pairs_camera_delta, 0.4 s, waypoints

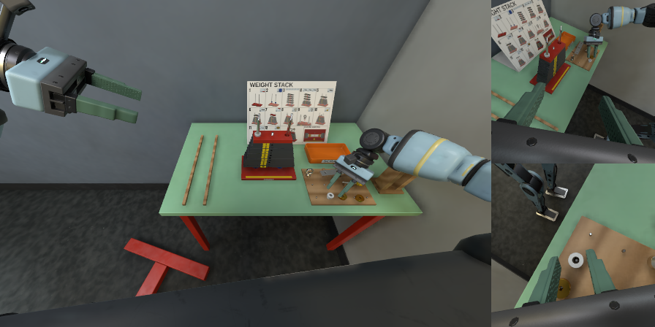R 335 98 611, -39 81 43, -64 -57 50, 35. L -212 -111 305, 80 16 58, 31 72 -62, 74. Base. Head -7 49. Camera 587, 0 -66 -75

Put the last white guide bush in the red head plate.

R: position x=-3 y=+20 z=+18 rotation rx=+0.1 ry=+0.1 rz=+0.0 | L: position x=+0 y=+0 z=+0 rotation rx=+0.0 ry=+0.5 rz=-0.8 | base forward=+0 left=+0 turn_left=+0.0 | head pan=+0.4 tilt=-0.1
